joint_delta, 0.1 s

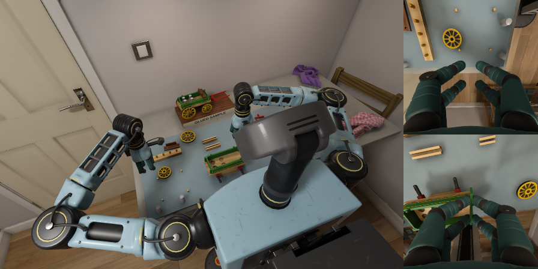R joints 93 39 -81 110 -81 100 -9, 412 -111 960, -6 -1 -100, -16 -99 1, 0, tips 19 -5 130, 19 7 130, -19 7 131, -19 -6 130. L joints 112 73 -98 118 -78 99 -136, 401 297 985, 0 0 -100, -100 2 0, 15, tips 19 15 131, 19 -16 131, -19 -16 131, -19 16 131. Torso joints 627. Base. Camera -100 190 1629, 66 -16 -74, -33 -94 -8

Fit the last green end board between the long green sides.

R494491506558518504473500t500529479i500459461m500458460r500541462 Lt500501500m500500500r500500500 B500500500
